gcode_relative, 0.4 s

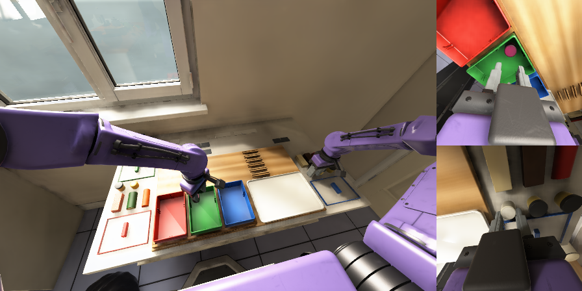R 410 -547 31, 0 0 -100, -1 -100 0, 29. L 382 5 112, 0 0 -100, 70 -71 0, 34. Base. Camera 128 -17 636, 67 -14 -73, -21 -98 0

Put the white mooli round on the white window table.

T1 G91 G1 X0.1 Y-0.2 Z4.2 A0.0 B0.0 C0.0 S42.7
T2 G91 G1 X0.3 Y0.9 Z-20.6 A0.0 B0.0 C-0.5 S34.4
